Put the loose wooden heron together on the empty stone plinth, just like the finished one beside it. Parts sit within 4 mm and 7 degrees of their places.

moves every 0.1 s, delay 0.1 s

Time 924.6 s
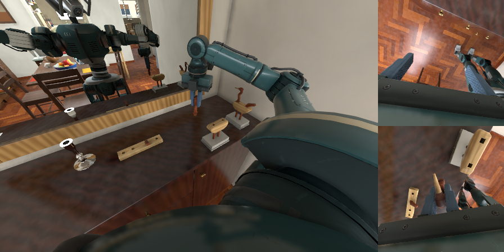C542 R508577367499600501588501452017e572545338 L360565198499600500576501565110e404527256 E459542

R541499502500519500500
R541501502500518499500
R541502502499518499500
R541503503499518500500
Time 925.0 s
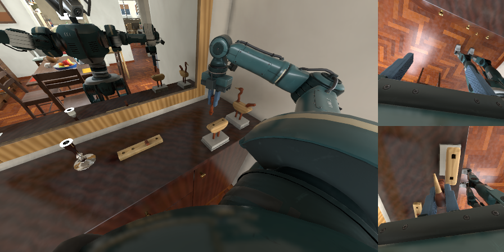C542 R529577368500600501568500427017e589541327 L360565198499600500576501565110e404527256 E459542

R535507503500515500500
R526510501500511500500
R515512500500507500500
R505513500
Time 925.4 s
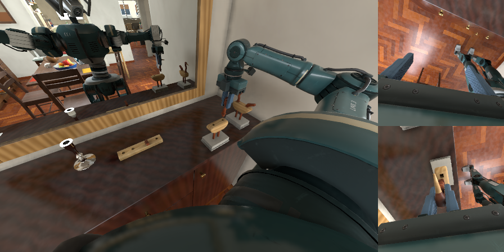C542 R541580368500600500554500416017e596539320 L360565198499600500576501565110e404527256 E459542

R500510500
R499505500
hold
hold
